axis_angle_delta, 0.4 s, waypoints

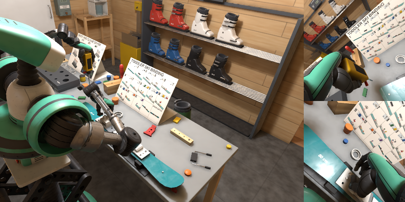R 379 91 77, -14 -4 -99, 97 19 -14, 3, tips 17 34 107, 18 61 107, 7 43 70, -10 41 62, -22 40 56. L 432 302 311, 0 1 -100, -100 1 0, 36, tips 15 -21 125, 21 -72 125, 4 -72 126, -12 -62 121, -28 -68 109. Base. Camera -129 -750 817, 61 57 -55, 70 -71 5

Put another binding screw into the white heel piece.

right position: 0.0 0.0 0.2; rotation: -0.54 0.83 0.16 0.1; gripper: 0.6; thumb: 0.0 -0.2 0.0; index: -0.1 0.1 0.1; middle: -0.1 0.0 0.3; ring: 0.0 -0.1 0.3; little: 0.0 0.0 0.2
left position: 0.0 0.0 0.1; gripper: 2.1; thumb: 0.2 -3.6 -1.2; index: 0.0 2.3 -0.8; middle: 0.1 1.2 -0.3; ring: 0.0 0.3 -0.1; little: 0.0 0.0 0.0
base: 0.0 0.0 0.0
